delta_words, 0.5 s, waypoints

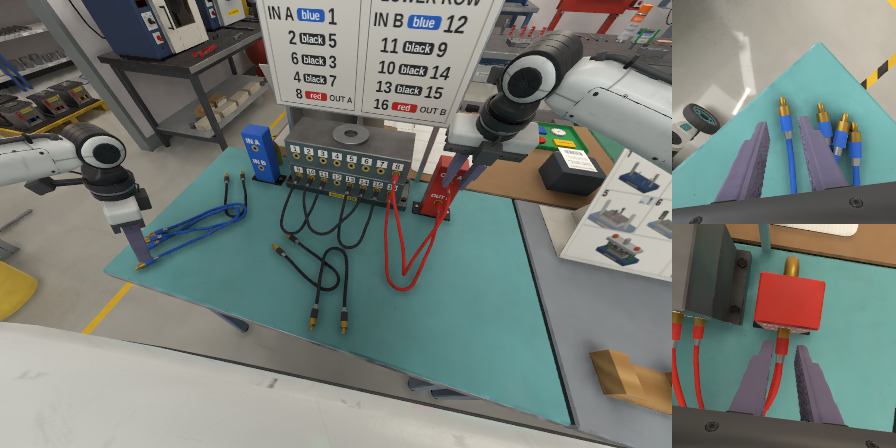R 275 348 396, 8 96 28, 96 0 -28, 25. L -465 461 281, -23 95 -21, -65 1 76, 34. Base. Head 10 52. Camera 1364, 0 79 62, 100 0 0

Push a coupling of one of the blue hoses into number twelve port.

R right 12 up 26 near 60 tipaway 0 L right 0 B500500500 E500500
